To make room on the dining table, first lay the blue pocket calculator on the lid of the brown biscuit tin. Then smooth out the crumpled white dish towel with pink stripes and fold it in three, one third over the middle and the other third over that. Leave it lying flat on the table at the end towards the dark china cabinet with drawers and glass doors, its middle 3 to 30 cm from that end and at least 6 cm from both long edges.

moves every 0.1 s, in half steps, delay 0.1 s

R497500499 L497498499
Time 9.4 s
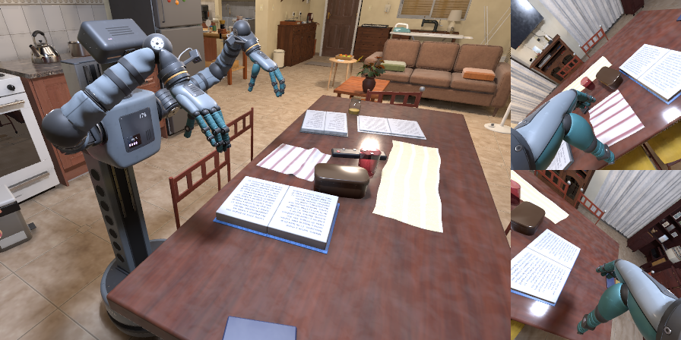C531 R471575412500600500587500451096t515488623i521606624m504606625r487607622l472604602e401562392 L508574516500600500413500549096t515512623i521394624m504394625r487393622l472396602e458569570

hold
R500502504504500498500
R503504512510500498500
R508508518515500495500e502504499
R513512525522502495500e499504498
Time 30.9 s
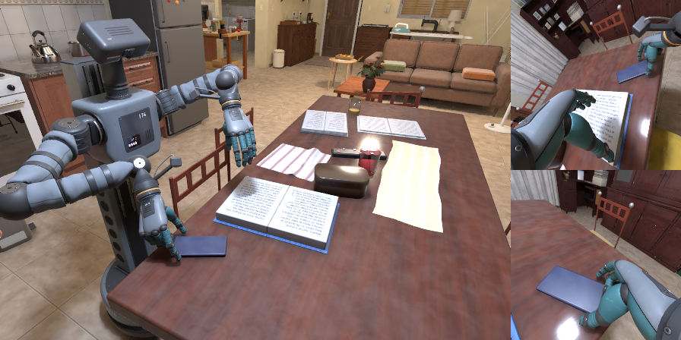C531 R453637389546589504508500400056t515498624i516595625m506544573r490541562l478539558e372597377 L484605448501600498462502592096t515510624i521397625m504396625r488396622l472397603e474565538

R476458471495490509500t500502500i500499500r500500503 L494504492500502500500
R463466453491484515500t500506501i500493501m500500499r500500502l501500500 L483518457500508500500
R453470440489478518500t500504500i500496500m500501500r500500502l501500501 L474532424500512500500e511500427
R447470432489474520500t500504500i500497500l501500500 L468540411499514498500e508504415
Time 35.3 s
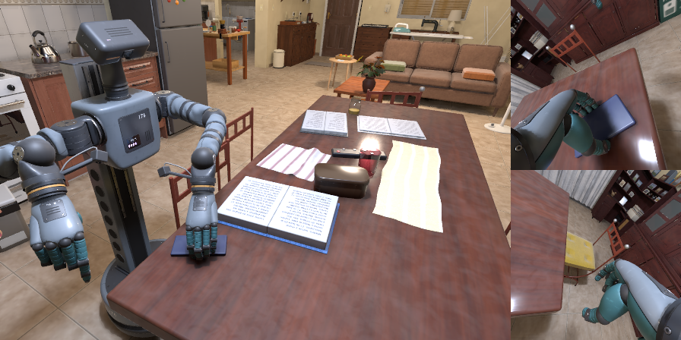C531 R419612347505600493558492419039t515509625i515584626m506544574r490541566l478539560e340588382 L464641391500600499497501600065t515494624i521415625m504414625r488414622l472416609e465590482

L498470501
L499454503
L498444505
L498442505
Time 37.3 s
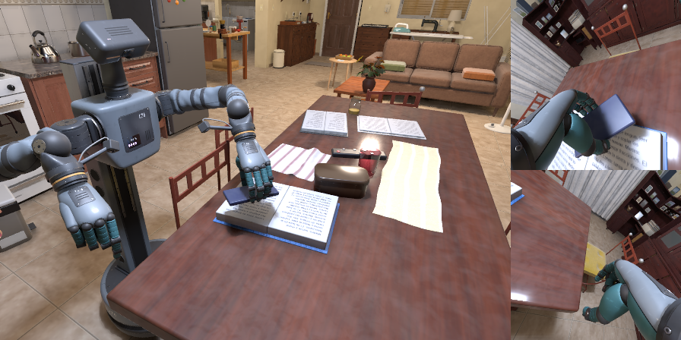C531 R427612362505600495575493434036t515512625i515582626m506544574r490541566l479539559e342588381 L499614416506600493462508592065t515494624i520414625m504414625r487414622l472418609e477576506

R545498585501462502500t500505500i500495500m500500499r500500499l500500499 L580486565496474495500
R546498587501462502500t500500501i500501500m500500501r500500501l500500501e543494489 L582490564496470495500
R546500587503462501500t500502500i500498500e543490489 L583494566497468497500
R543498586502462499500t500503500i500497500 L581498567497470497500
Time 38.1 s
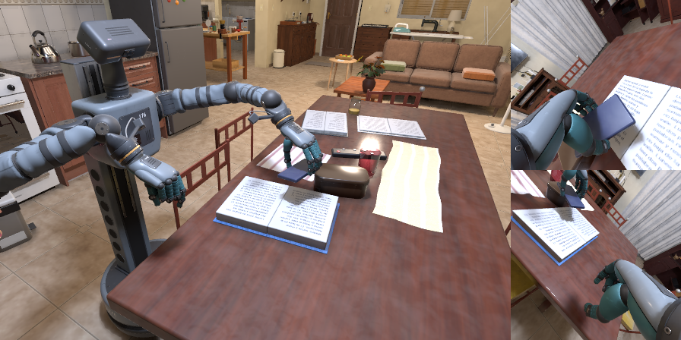C531 R448612399504600499599496487026t515519624i515575625m506544574r490540566l479539560e362585377 L537612443514599491427517566065t515494624i520414625m504414625r487414622l472418609e479577522

R544500583502464499500t500500501i500499500 L578500566496472495500
R543500586503462501500t500503500i500497500 L574500561496472495500
R543498586501462502500t500508499i500493499m500500498r500500498l500500498 L569500555497476497500
R545498585500462500500t500502500i500499500m500500501r500499500l501500500 L559500548499486498500
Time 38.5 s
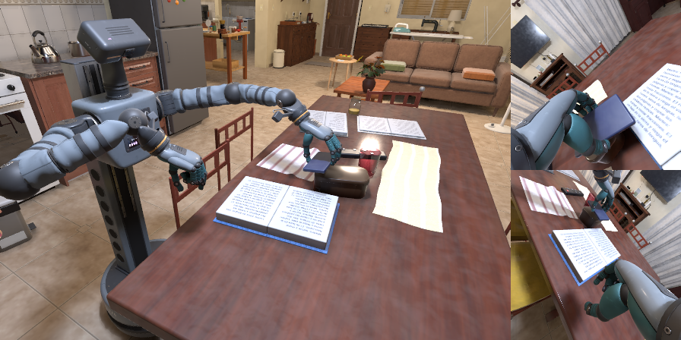C531 R458612417502600500599498515022t515521625i516573625m506544574r490540566l479539559e378585377 L554612457518598490415521548065t515494624i520414625m504414625r487414622l472418609e480578523

R542498578500464500500t500499500m500500501r500500501 L549498539
R522498549502478499500r500500501l500500501 L525498522
R505498515502494499500 L503500507
hold
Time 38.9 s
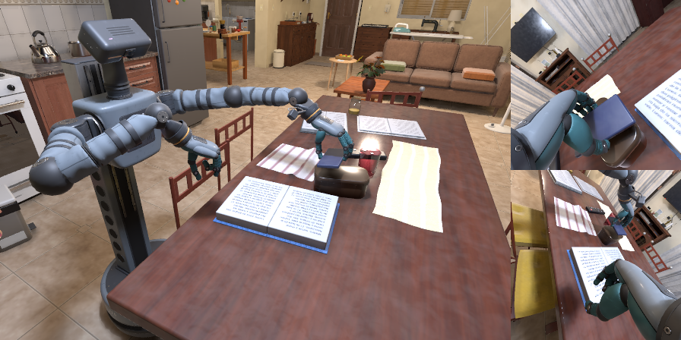C531 R466612431502600501593498536021t515522624i516572625m506543574r490540566l479539559e393584381 L564613463519598491413521545065t515494624i520414625m504414625r487414622l472418609e479580518

hold
R497500499
hold
R497500499 L493498499
R497500497 L491498500
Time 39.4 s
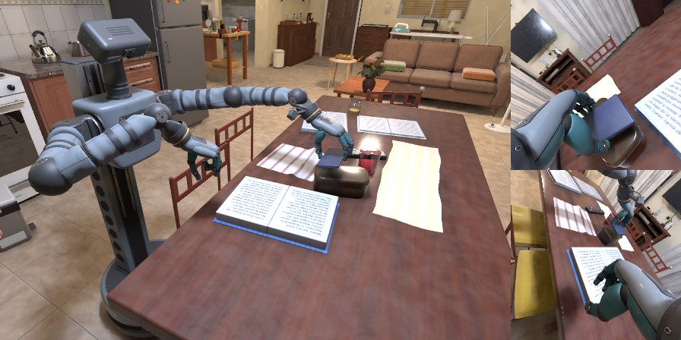C531 R466612430502600501594498535021t515522624i516572625m506544574r490540566l478539559e392584381 L564612463519598491413521545065t515494624i520414625m504414625r487414622l472418609e479580518

hold
hold
hold
L496514500499494503500
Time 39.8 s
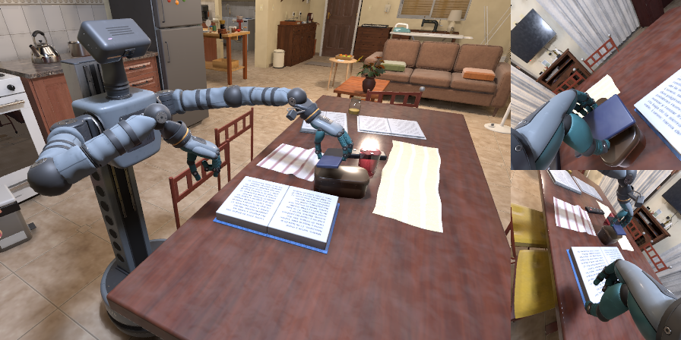C531 R466612430502600501594498535021t515522624i516572625m506544574r490540566l478539559e392584381 L563612463519598491413521545065t515494624i520414625m504414625r487414622l472418609e480580518

L496530500500488504500
R498500501 L496532500502488504500t499475497i500514499m500506500r501504499
L496526500502492504500
L494522501501496502500
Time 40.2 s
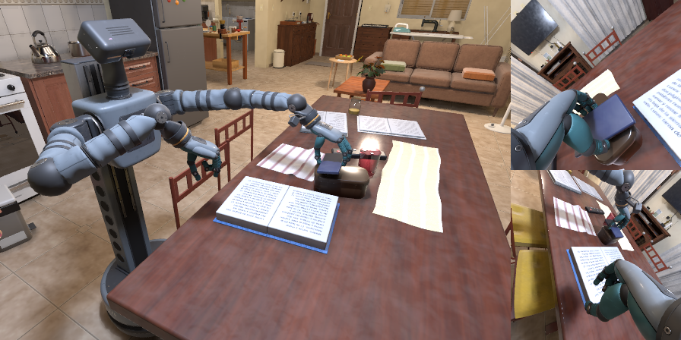C531 R466612430502600501594498535021t515522624i516572625m506544574r490540566l478539559e392584381 L563618463517598493410518538065t514494624i521414625m504414625r488414621l472418609e480582517

L494518501t499481499i500511500m500505500r500503500
Lt500494500i500504500m500502500r500501500
L495504502t500501500i500499500m500499500r500499500
Lt500501500i500499500m500499500r500499500l500498500
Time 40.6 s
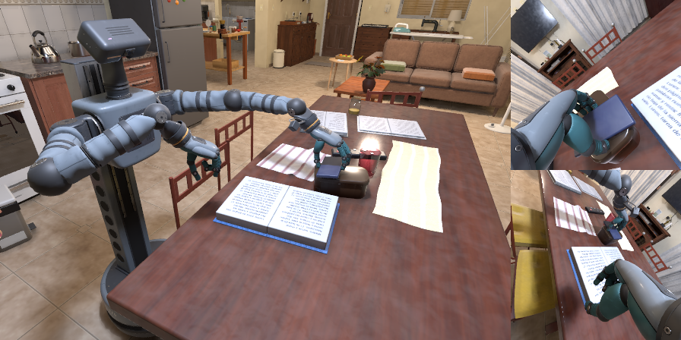C531 R466612430502600501594498535021t515522624i516572625m506544574r490540566l478539559e392584381 L563621463516598493409518537066t514494624i521414625m504413626r488413621l472418609e480583516

Lt500502500i500498500m500498500r500498500l500497500
Lt500503500i500498500m500498500r500498500l500497500
Lt500506500i500495500m500494500r500495500l500493499
Lt501511500i500491500m500491500r500491500l500487497
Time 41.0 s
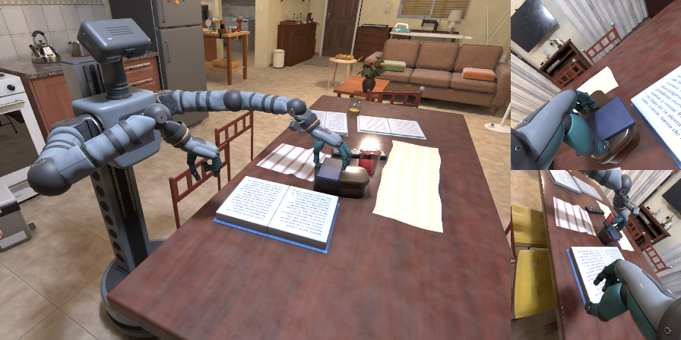C531 R466612430502600501594498535021t515522624i516572625m506544574r490540566l478539559e392585381 L563621463516598493409518537069t514495624i521411625m504411626r488411621l472414609e480583516

Lt501512500
Lt501511499
L495500502t501507499
L495476502
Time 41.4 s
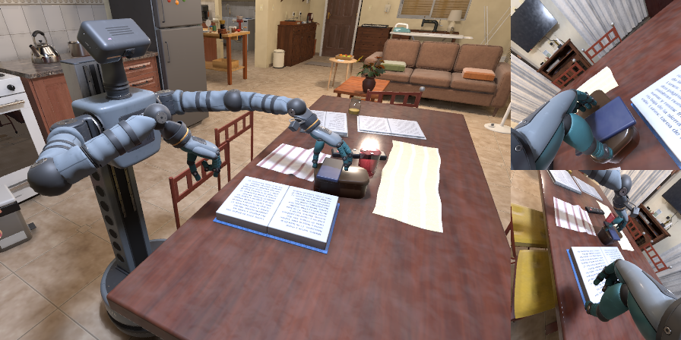C531 R466612430502600501594498535021t515522624i516572625m506544574r490540566l478539559e392585381 L563621463516598493409518537089t515506624i521403625m504402626r488403621l472402606e480583516

L489452505
L478448514500504500500t500497501
L467460528503510503500t500495501e496478546
L451478546505516506500e494486575
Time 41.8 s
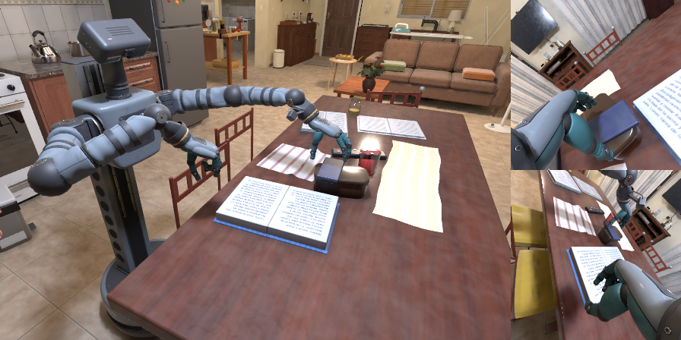C531 R466612430502600501594498535021t515522624i516572625m506544574r490540566l478539559e392584381 L561613465516599493410517540090t515508624i521403625m504402626r488402621l472402606e480580519

L438494561504522509500e492496594
L432500568505526511500
L429504567505528511500t500501500i500499500m500499500r500498500l500499499
L432512564504530509500
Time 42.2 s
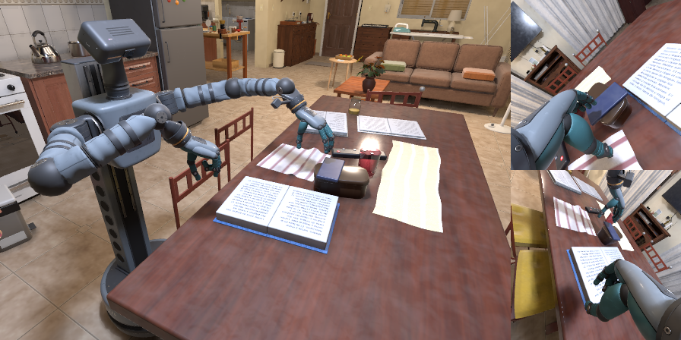C531 R466612430502600501594498535021t515522624i516572625m506544574r490540566l478539559e392585381 L547611478509599495417510555087t515504625i521403625m504402626r488402621l472402606e478578539

L436528562506532508500t500503500i500497500m500497500r500496500l500498499
L440544556505532506500t500503500i500497500m500497500l500497499
L444556552502532505500i500497500m500497500r500497500
L447560548502534504500t500503499i500497499m500496499r500496500l500498499
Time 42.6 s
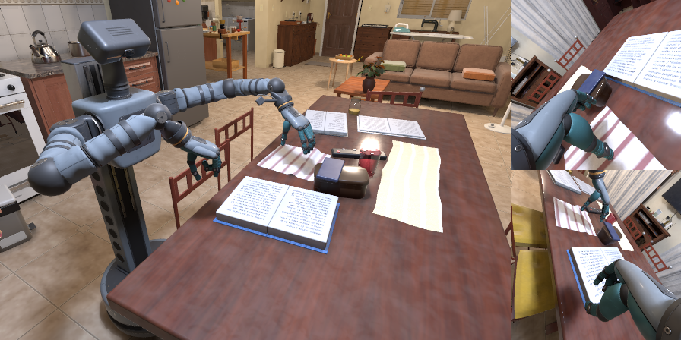C531 R466612430502600501594498535021t515522624i516572625m506544574r490540566l478539559e392585381 L534619491504600497432505573094t515508624i521399625m504399626r487398621l472399604e472583556

L452556544503532503500r500497500l500498499
L470534527503518501500i500498500m500498500
L488512508
L497500499
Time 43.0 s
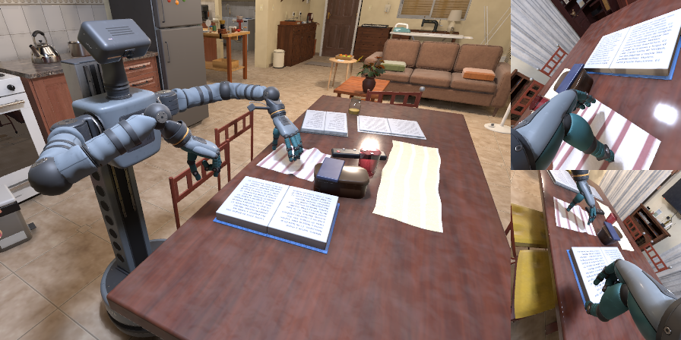C531 R466612430502600501594498535021t515522624i516572625m506544574r490540566l478539559e392585381 L526628499502600498446503584096t515510624i521396625m504396625r487395621l472397603e466588566

L497498499501500502500
L497498499
hold
Li499500500m500506500r500501500
Lt500501500i497499500m500529494r500521500l501508504
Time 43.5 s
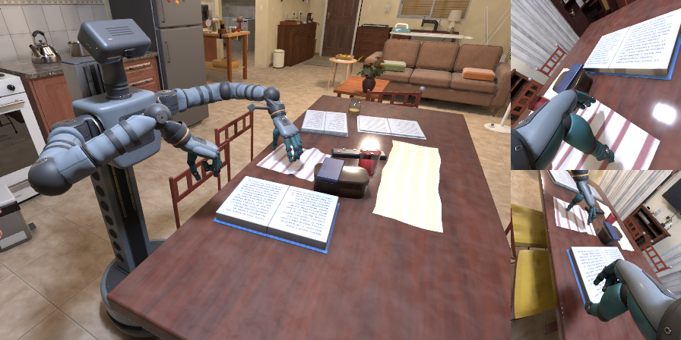C531 R466612430502600501594498535021t515522624i516572625m506544574r490540566l478539559e392585381 L526628499501600498446502584096t515510623i521396625m504396625r487395621l472397603e466588566

Li496499499m501552475r501552485l504537505
Lt500502499i496499499m502550459r502560460l507560485
Lt500501500i497498499m503530457r502540446l506554457
Lm502510474r501514461l503527455
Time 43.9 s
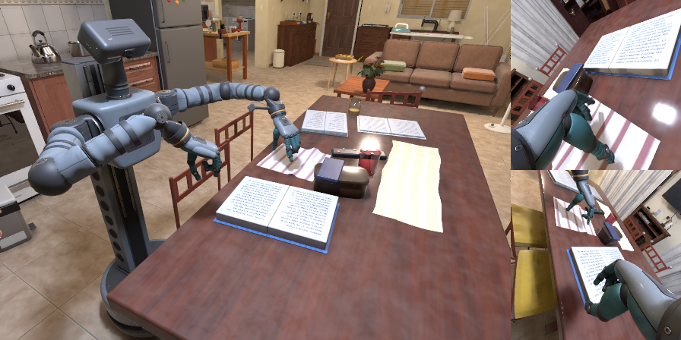C531 R466612430502600501594498535021t515522624i516572625m506544574r490540566l478539559e392585381 L526628499501600498446502584074t515511623i517398625m504447602r488446606l476435607e466588566

hold
Lm500500496r500499496l500499493
L498502501m500500498r501500498l501500498
L494522507l501500498
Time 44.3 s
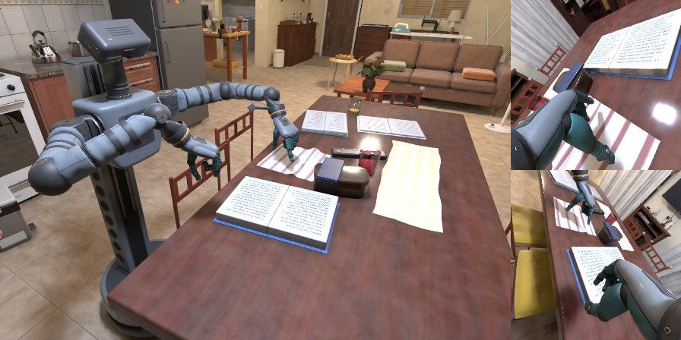C531 R466612430502600501594498535021t515522624i516572625m506544574r490540566l478539559e392585381 L526628499501600498446502584071t515512623i515396624m506456576r489460567l478462563e466588566

L492542512
L492544512503500501500
L493536508l500499499e501502502
L495530502
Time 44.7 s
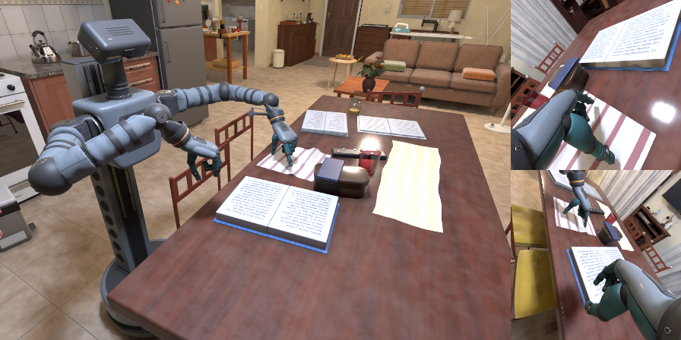C531 R466612430502600501594498535021t515522624i516572625m506544574r490540566l478539559e392585381 L526636501501600499446501584071t515512623i515396624m506456574r490460566l479462561e465590568

L496524500
L491514489l500499499
L486502478
L478498466
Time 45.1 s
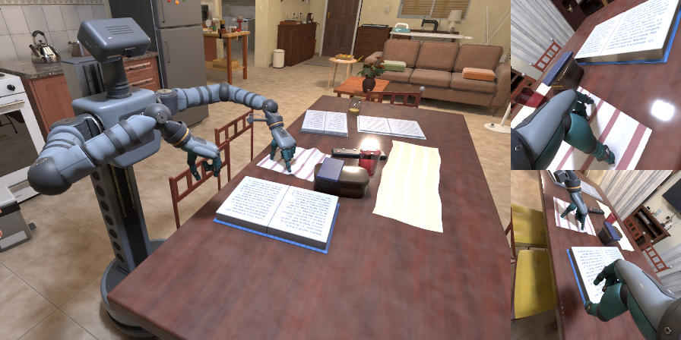C531 R466612430502600501594498535021t515522624i516572625m506544574r490540566l478539559e392584381 L525641501501600499446501584071t515512623i515396624m506456574r490460566l479461560e465590568

L476498461
L472498458
L471498456
L471498456
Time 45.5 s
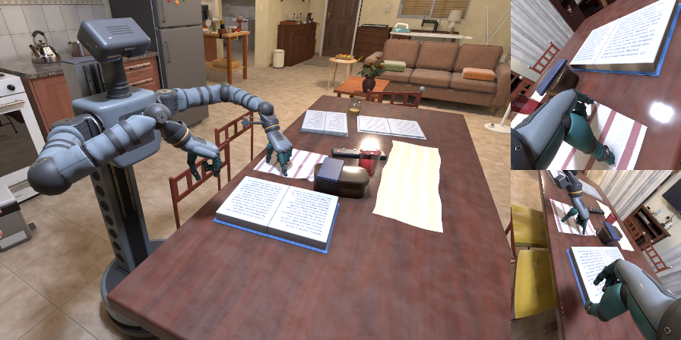C531 R466612430502600501594498535021t515522624i516572625m506544574r490540566l478539559e392584381 L520641493501600500446501584072t515512623i515395624m506456574r490460566l479461560e466590566

L473496460
Re503502503 L483474477e508488490
L495454498500502500500t500493502i500503501e500482500
L498458516500506500500t500487501i500508501
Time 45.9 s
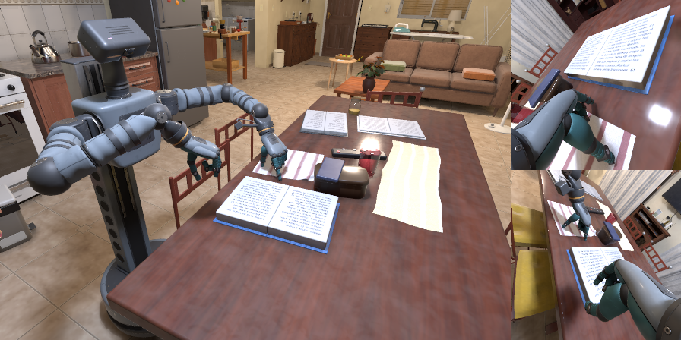C531 R466612430502600501594498535021t515522624i516572625m506544574r490540566l478539559e392584381 L515639485501600500446501584071t515512623i515395624m506456574r490460566l479461560e468589563

L500474529500512500500t500485501i500512501
L501488532498520501500t500489500i500510500
R501502506500498500500 L501496530500528500500t500489500i500506499
R516510541500488500500 L500500535500530500500t500488500i500507499
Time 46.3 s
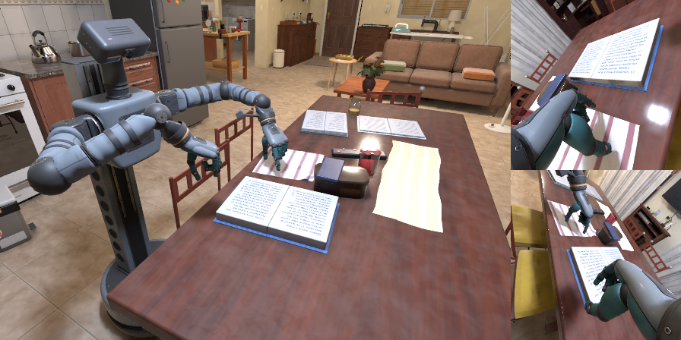C531 R466612430502600501594498535021t515522624i516572625m506544574r490540566l478539559e392584381 L516633490501600499454501589050t515497624i515409626m506456574r490460566l479461559e466588566

R533518577500478500500 L502502543500530500500t500487500i500511500
R541522596500472500500 L504502547500532500500t500489500i500511500
R542520597499472498500e576506551 L502502548500532500500t500492500i500512500
R539520596501472497500e572504557 L501498546500530500500t500500499i500503500
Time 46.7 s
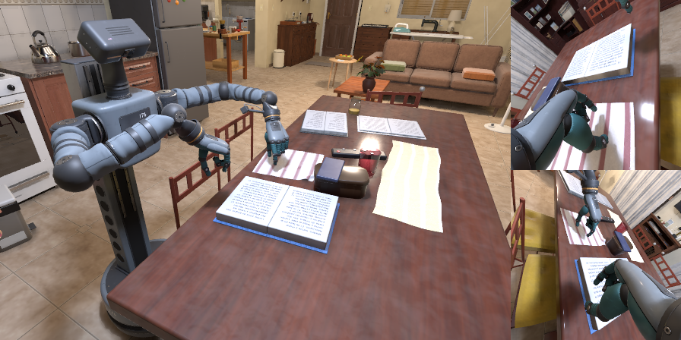C531 R472615444501600501588499548021t515522624i516572625m506544574r490540566l478539560e404586387 L517633499500600499476501597030t515483625i515419626m506456574r490460566l479461560e465589568

R538520595502472499500e567510562 L500498544500530500500t501492498i501510498m500500498r500499498l500500498
R538522588502470499500e564510568 L502500543500532500500t500499500i500503500m499500500r499500500l500501500
R537524582501470497500e555514567 L503502545500532500500t500495500i500507499m500500499l501500500
R537524571499476498500 L500500544500532500500t499502501i499499501m500500501r500500501
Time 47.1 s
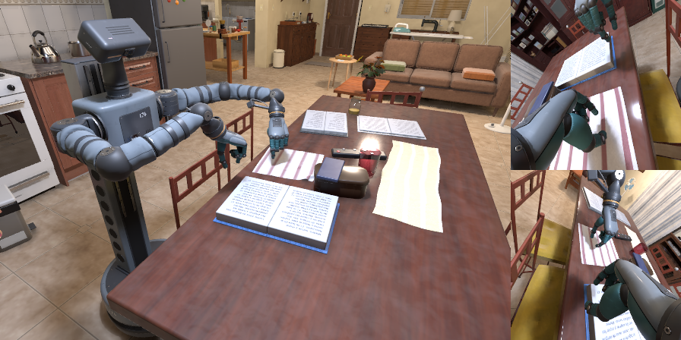C531 R482620465500600502575498566021t515522624i516572625m506544574r490540566l478539560e419587401 L518633509500600498499502600019t516477623i516429625m506456573r490460565l478461558e465589568

R536526565501484497500 L500498544502530499500t500495499i500505499m501500500
R535532559501488497500 L501500546502530499500t500502500i500498500m500500501
R536534556500486500500e531502567 L500500544500532500500i500498500
R538536555500484500500e529492575 L500500544500532500500
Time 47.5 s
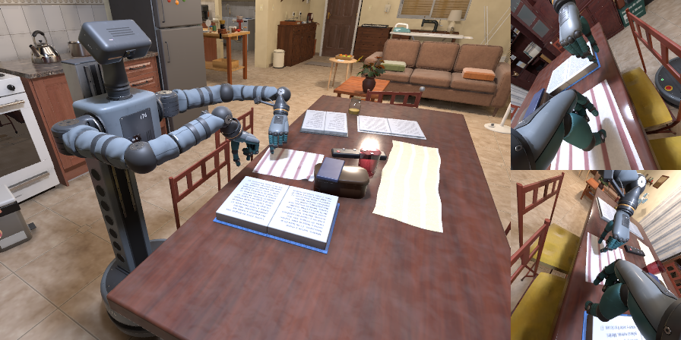C531 R491627480501600502564498577021t515522624i516572625m506544574r490540566l478539560e429590415 L519634520500600498522502597017t515475624i516431625m506457574r490460566l479461559e467590565

R537532552501486497500e523500575 L501500541502528499500
R520520530501492497500 L498500525502516499500
R504504509 L496498506500506500500
hold
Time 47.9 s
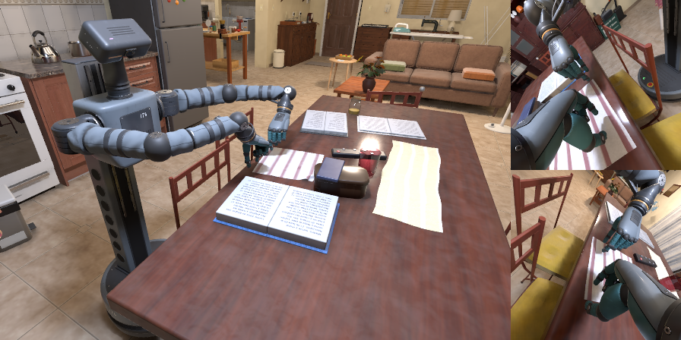C531 R499634491500600502556499583021t515522624i516572625m506544574r490540566l478539560e433590429 L519634528499600498541502591021t515478624i515428625m506457574r490460566l479461559e469589562

hold
hold
hold
R497498497 L497498499
hold
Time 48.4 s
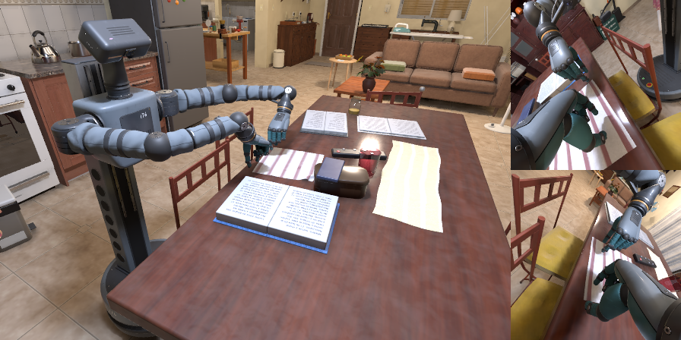C531 R499633491501600502556498583021t515522624i516572625m506544574r490540566l478539560e433590429 L519634528499600498541502591021t515478624i515428625m506457574r490460566l479461559e470589561

R495498498
hold
hold
hold
R507508515496490491500 L489508520500488500500
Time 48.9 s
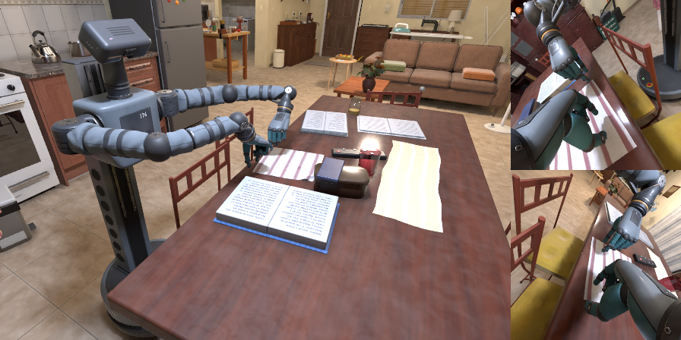C531 R498633490501600502556498583021t515522624i516572625m506544574r490540566l478539560e433590429 L520634528499600498541502591021t515478624i515428625m506457574r490460566l479461559e470589561

R517516527490480483500 L483518541500478500500
R514520531490482483500 L482520543500478500500
R509520520493486485500 L486520528500484500500
R505524506 L491522513
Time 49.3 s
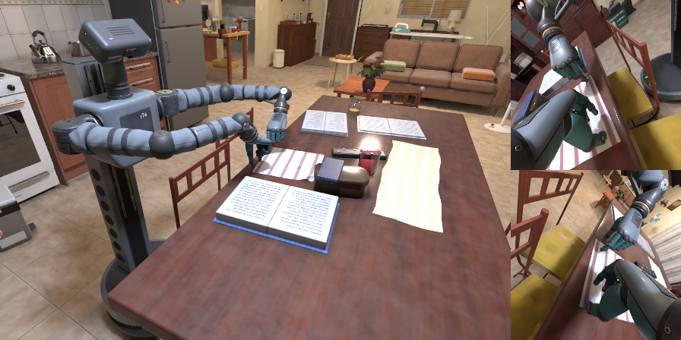C531 R502636495510599497547498588021t515522624i516572625m506544574r490540566l478539560e434591435 L517637535499600498530502595021t515478624i515428625m506457574r490460566l479461559e465590568

R500524500 L495522502
R497514499 L496514500
R495504498
R489502496500504500500 L495504494500502500500t500497500i500502500
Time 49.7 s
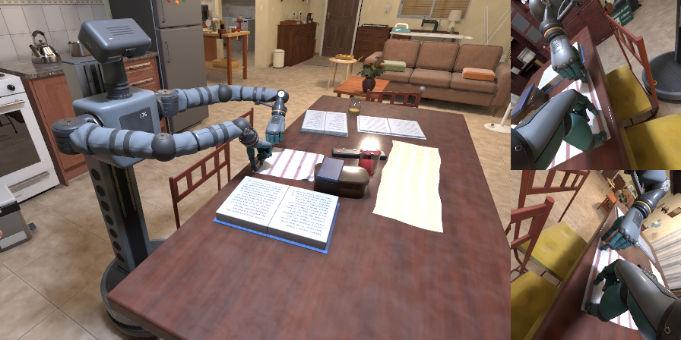C531 R503640496513599496544497590021t515522624i516572625m506544574r490540566l478539560e435594437 L517641536500600498527502596022t515479624i515428625m506457574r490460566l479461559e463591570

R483502492501506502500 L492504488500506500500t500493499i500507499m500500497r500500498l500500498
R480502489501508502500 L491504484500510500500t501490499i501509499r500500497
R477502488501510502500 L491504484500510500500m500500497l500500497
R477500488502510504500t502497501 L491504484500510500500t501496500i500502500m500500497r500500497
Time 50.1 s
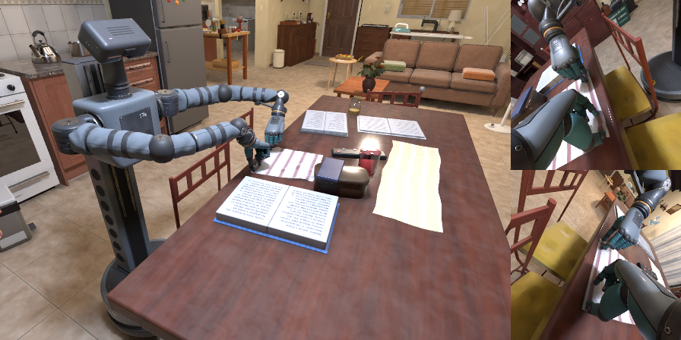C531 R501640495513599496548498588020t514523624i516572625m506544574r490540566l478539560e434593433 L516641535500600498530502595015t515475623i516433625m506457572r490460564l479461558e463592569

R478500490502508504500 L491504484500508500500m500500497r500500497l500500498
R478500490501508502500t502496501e495492478 L489504485500508500500m500500497l500499498
R480502489501508502500e496492482 L490504487498508501500t500500501i499499500r500499499l500499499
R486502493501506502500t502496500e499498492 L493504490499506503500t500500501m500500501r500499501l500500501
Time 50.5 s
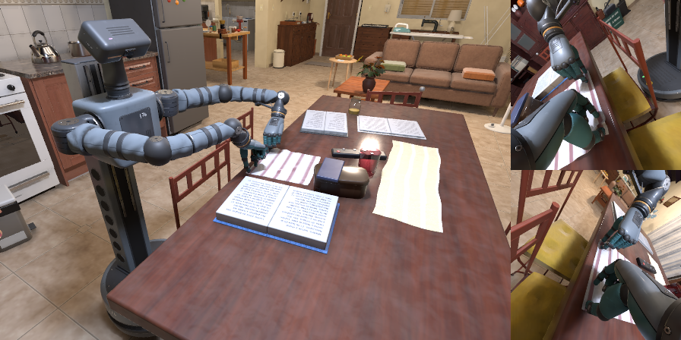C531 R497640493511599496553498585020t514523624i516572625m506544574r490540566l478539560e433592427 L515641532500600498536501593011t515472623i516435625m506457568r490460561l479460555e464592569

Re500502500 L496504495i500499500m500500502
L495504498500502500500t500504500i500495501m500500503r500500502l500500502
Lt500507500i500494501r500500502l500500502
Lt500508500m500500502
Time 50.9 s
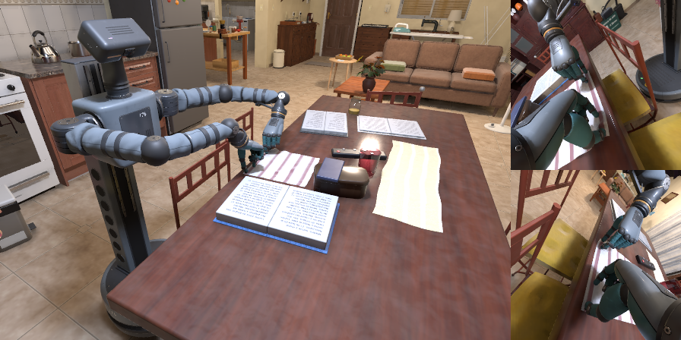C531 R495640492510599496555498583022t515521624i516572625m506544574r490540566l478539560e433591426 L514641531500600498539502592014t515473624i516433625m506457570r490459562l478460556e464591568

L497504499t500508500m500500502r499500502l500500502
Rt501498501 Lm500500502r499500502
Lt500506501m500500502
Li499499500m500500502r500500501
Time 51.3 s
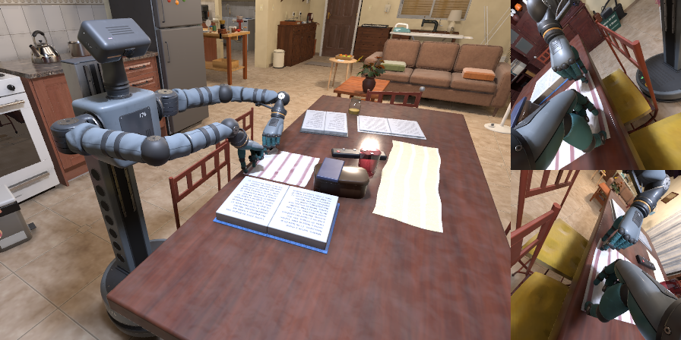C531 R495640492510599496555498583022t515520624i516572625m506544574r490540566l478539560e433591426 L514641530500600498539502592021t515479624i515429625m506457572r490459565l478460559e464592568

R497502497 Lr500501501l501501501
Rt501499500
Lt500504501
R497502499t500505500i499496500 Lt500497501i500506500
R499502503 L495504498t500496500
R500502504i500496500 L494504496t500495500i500506500
R500502504t500506500i500495500 L495504494t500494500i500506500
